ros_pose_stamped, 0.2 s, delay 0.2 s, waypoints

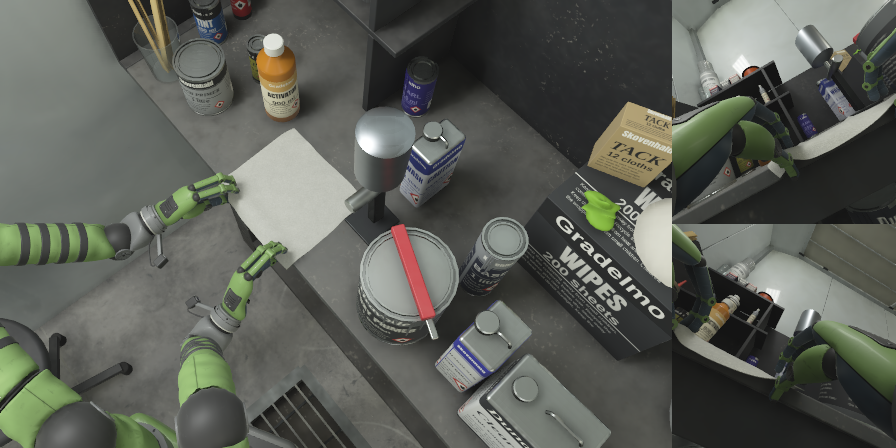R 529 334 0, 96 12 -24, 24 3 97, 27, tips 15 20 147, 23 61 144, 6 62 144. L 533 511 2, 87 -13 -48, -48 8 -88, 28, tips 15 -18 147, 23 -62 144, 6 -62 144. Camera 344 -68 1182, 25 29 -92, 77 -64 0
right_pose: {position: {x: 0.5286, y: 0.3342, z: 0.0002}, orientation: {x: 0.522, y: 0.591, z: 0.461, w: 0.407}}
right_gripper: {position: 0.0268}
right_thumb: {thumb_x: 0.0151, thumb_y: 0.0196, thumb_z: 0.1466}
right_index: {index_x: 0.0229, index_y: 0.0612, index_z: 0.1437}
right_middle: {middle_x: 0.0059, middle_y: 0.0616, middle_z: 0.1437}
left_pose: {position: {x: 0.5330, y: 0.5115, z: 0.0018}, orientation: {x: -0.560, y: 0.654, z: -0.385, w: 0.332}}
left_gripper: {position: 0.0283}
left_thumb: {thumb_x: 0.0151, thumb_y: -0.0184, thumb_z: 0.1466}
left_index: {index_x: 0.0232, index_y: -0.0617, index_z: 0.1438}
left_middle: {middle_x: 0.0064, middle_y: -0.0618, middle_z: 0.1440}

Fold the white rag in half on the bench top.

right_pose: {position: {x: 0.5272, y: 0.3344, z: 0.0001}, orientation: {x: 0.526, y: 0.593, z: 0.456, w: 0.406}}
right_gripper: {position: 0.0120}
right_thumb: {thumb_x: 0.0151, thumb_y: 0.0274, thumb_z: 0.1466}
right_index: {index_x: 0.0229, index_y: 0.0531, index_z: 0.1438}
right_middle: {middle_x: 0.0059, middle_y: 0.0534, middle_z: 0.1437}
left_pose: {position: {x: 0.5271, y: 0.5113, z: 0.0021}, orientation: {x: -0.560, y: 0.654, z: -0.385, w: 0.332}}
left_gripper: {position: 0.0128}
left_thumb: {thumb_x: 0.0151, thumb_y: -0.0264, thumb_z: 0.1466}
left_index: {index_x: 0.0232, index_y: -0.0534, index_z: 0.1438}
left_middle: {middle_x: 0.0064, middle_y: -0.0524, middle_z: 0.1441}
